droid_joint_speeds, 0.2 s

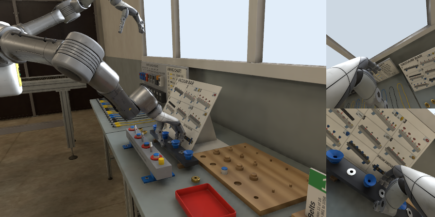R joints 45 77 -83 107 23 -43 90, 613 -436 28, 0 0 -100, 98 -20 0, 46, tips 14 20 134, 25 82 135, 7 82 135, -11 83 131. L joints 110 37 -68 71 -102 89 -122, 674 -30 506, 0 0 -100, -100 0 0, 104, tips 9 10 133, 25 -112 135, 6 -113 135, -11 -113 131. Torso joints 773. Camera 85 -1242 415, 51 82 -24, 84 -54 -5

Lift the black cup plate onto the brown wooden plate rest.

[-0.02, -0.02, 0.01, -0.03, -0.02, 0.02, 0.01, 0.70, 0.000, 0.000, 0.000, 0.000, 0.000, 0.000, 0.000, 0.000, 0.000, 0.000, 0.000, 0.000, 0.00, 0.00, 0.00, 0.00, 0.00, 0.00, 0.00, 0.00, 0.000, 0.000, 0.000, 0.000, 0.000, 0.000, 0.000, 0.000, 0.000, 0.000, 0.000, 0.000, 0.000]
